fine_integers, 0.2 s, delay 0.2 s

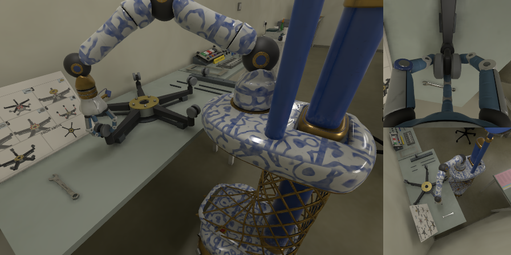R 509 354 884, 2 -2 -100, -98 18 -2, 39, tips 0 -31 145, 27 16 145, -17 11 143. Base. Camera -131 635 1296, 49 -66 -56, -82 -58 -3
50941,35388,88394,-20080,24112,-362,3905,0,-3104,14466,2686,1633,14495,-1702,1069,14288,0,0,0

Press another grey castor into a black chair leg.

50863,35369,86744,-20113,24135,-270,2342,0,623,12401,-1718,-975,11102,1887,-1137,11100,11,6,0
